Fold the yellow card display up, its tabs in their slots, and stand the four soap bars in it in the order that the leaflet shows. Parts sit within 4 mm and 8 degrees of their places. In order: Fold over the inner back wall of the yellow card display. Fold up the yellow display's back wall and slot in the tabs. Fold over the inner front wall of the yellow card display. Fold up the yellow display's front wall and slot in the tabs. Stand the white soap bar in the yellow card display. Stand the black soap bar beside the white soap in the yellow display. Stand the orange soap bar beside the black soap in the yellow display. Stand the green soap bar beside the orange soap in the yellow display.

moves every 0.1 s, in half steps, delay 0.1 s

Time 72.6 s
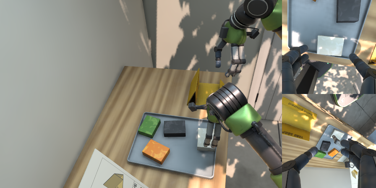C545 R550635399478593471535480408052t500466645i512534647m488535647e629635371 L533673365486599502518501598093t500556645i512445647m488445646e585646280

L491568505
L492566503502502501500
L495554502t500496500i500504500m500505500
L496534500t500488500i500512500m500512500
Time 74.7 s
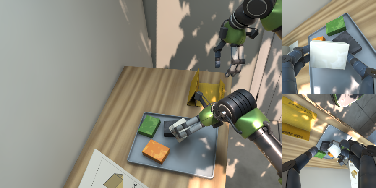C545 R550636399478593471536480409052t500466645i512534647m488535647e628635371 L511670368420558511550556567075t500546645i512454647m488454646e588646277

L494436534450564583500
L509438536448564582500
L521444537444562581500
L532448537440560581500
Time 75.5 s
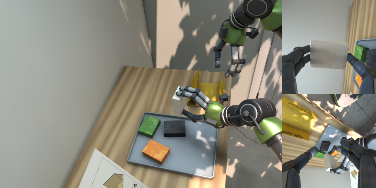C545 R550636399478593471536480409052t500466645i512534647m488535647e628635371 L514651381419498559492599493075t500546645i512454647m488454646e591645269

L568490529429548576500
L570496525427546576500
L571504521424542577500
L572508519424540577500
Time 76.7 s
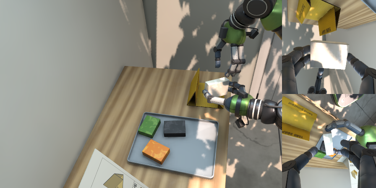C545 R550636399478593471536480409052t500466645i512534647m488535647e628635371 L545652391463532587408478468075t500546645i512454647m488454646e589645262

hold
hold
L503498499
hold
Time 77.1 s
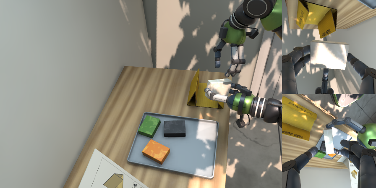C545 R550636399478593471536480409052t500466645i512534647m488535647e628635371 L546652391462534586409470472075t500546645i512454647m488454646e589645262

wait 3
L503496499
hold
hold
L503498499
hold
hold
R500512496
R496526490
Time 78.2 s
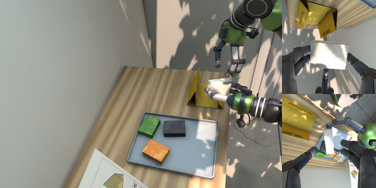C545 R550636399478593471536480409052t500466645i512534647m488535647e628635371 L546652391462534586409470471075t500546645i512454647m488454646e589645262

R490544483499500497500
R488554478t500504501i500495500m500495500
R489548480t500511501i500488500m500487500
R493536486t500512500i500488499
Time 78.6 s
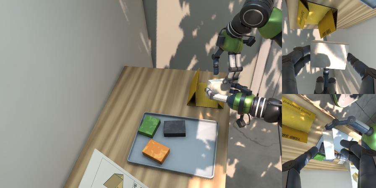C545 R548643397479593470535479409048t500467646i512532647m488533647e630636369 L546652391462534586409470471075t500546645i512454647m488454646e589645262

R497520492t500513500i500487500m500487500
Rt500512500i500488500m500488500
Rt500506498i500496499m500495498
R502500496t500511495i500493497m500492496 Lt500484498i500513499m500514499
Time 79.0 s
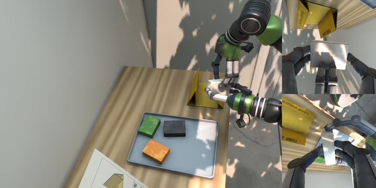C545 R547646395479593470535479409021t500480647i512519647m488519648e632637368 L546652391462534586409470471075t500546645i512454647m488454646e589645262

Rt500517491i500488494m500487494 Lt500495500i500504500m500505500
Rt500518492i500487495m500486495 Lt500501500i500499500m500499500
Rt500518493i500487495m500486495 Lt500502500i500498500m500498500
Rt500517493m500485495 Lt500503500i500497500m500497500
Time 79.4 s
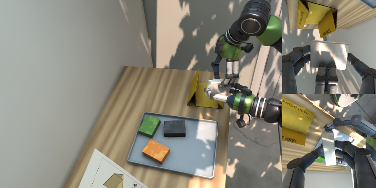C545 R547646395479593470535479409019t500482644i512518646m488519646e632637368 L546652391462534586409470471078t500548645i512452647m488453646e589645262

Ri500486495 Lt500504500i500496500m500496500
Lt500512500i500488500m500489500
Li500491500
L503500499t500507500m500493500
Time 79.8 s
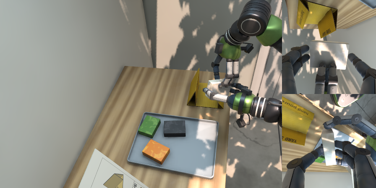C545 R547647395479593470535479409019t500482644i512518646m488519646e632637368 L546652391462534586409470471093t500556645i512445647m488445646e589645262

hold
R502498501 L503498497
R500500504501504498500 L505496489
R499502513503508497500 L509492480t500496500i500503500m500504500
R497504533508518492500 L507486464496500498500t500494501m500505501
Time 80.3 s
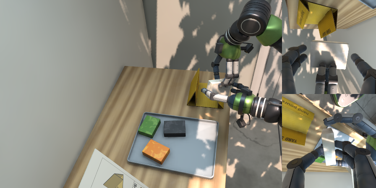C545 R547647395479593471535479409019t500482644i512518646m488519646e632637368 L546652390462534586409470471101t500560645i512442647m488441646e589644261

R495508559512528488500 L498486454490502498500t500497500m500503500
R496512587514536482500 L468492458479502493500t500493501i500504501m500505501
R496512609515540480500 L434504470470504489500t500501500i500501500m500500499
R499514621516542478500 L411512484461504486500t500501500m500499500
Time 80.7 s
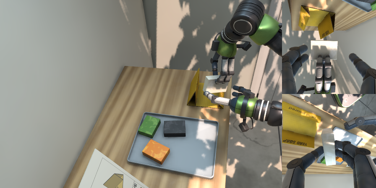C545 R546648404482596478521482404019t500482644i512518646m488519646e628635370 L545651384463539584408470474092t500555646i512445647m488446647e589643256

R503514623517542479500 L402516491457506484500
R506516615518542477500 L403518494454506485500m500499500
R506518600518542477500 L407518494452506484500
R506518574517538479500 L414520494452506484500
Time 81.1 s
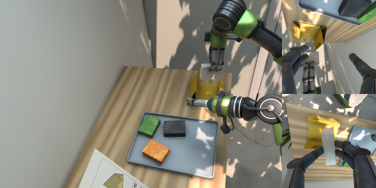C545 R546651423490599489497489401019t500482644i512518646m488519646e621630376 L530654382469560574405473483093t500556646i512445647m488445647e592645265

R503518549516534483500 L422522495452506484500
R504512528511522489500 L428526496452506484500
R502506512507514494500 L437528495451506484500
L445530496451506484500
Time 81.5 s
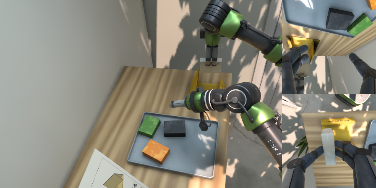C545 R547654434499600499477498403019t500482644i512518646m488519646e616625380 L516658381478580556403478492093t500556646i512445647m488445647e586646280

L453530498452506484500
R503498499 L459530500452506484500
L465532501453506482500
L473534502453506482500
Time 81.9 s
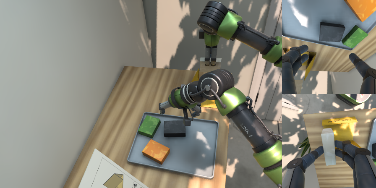C545 R547655435500600500474500403019t500482644i512518646m488519646e615625380 L508664381488594533401487501093t500556646i512445647m488445647e577644294

L480534502453506482500
L488530502460504487500
L496522500469504491500
L500512500481502494500
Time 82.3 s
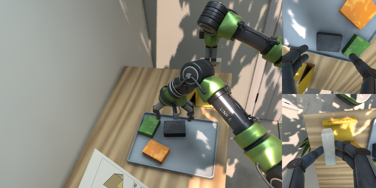C545 R547655435500600500474500403019t500482644i512518646m488519646e615625380 L504670381498600508400497506093t500556646i512445647m488445647e569640306

hold
hold
hold
hold
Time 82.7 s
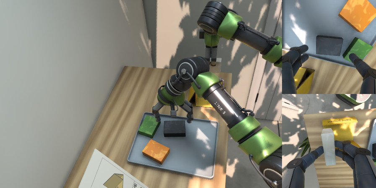C545 R547655435500600500474500403019t500482644i512518646m488519646e615625380 L504672381500600500400500507093t500556646i512445647m488445647e567638309

R501510498t500516494 L501514498
R500526500497498501500 L503530499
R500550500497498503500 L503554497500502500500
R500568500495498502500 L503566497
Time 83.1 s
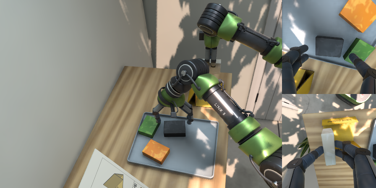C545 R546659435500600499475499403019t500482644i512518646m488518646e616625380 L504676381500600499400500507093t500556646i512445647m488445647e568638308

R500576500497500503500 L502566496
R502574501497500503500 L501554498t500496500i500504500m500504500
R503566499 L501536498t500488500i500511500m500512500
R503558499 L503520499i500512500m500512500
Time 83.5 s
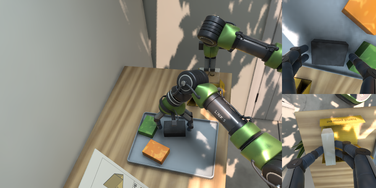C545 R546671435499600497475496403019t500482644i512518646m488518646e618627379 L504686380500600499400501508085t500552646i512449647m488449647e568639307

R503546499 L503508499t500488500i500512500m500512500
R503534499 Lt500498500i500502500m500502500
R503522499 L503498499t500489499i500507500m500508500
Rt500512496i500489496m500489496 L503492499t500481498i500513499m500514499
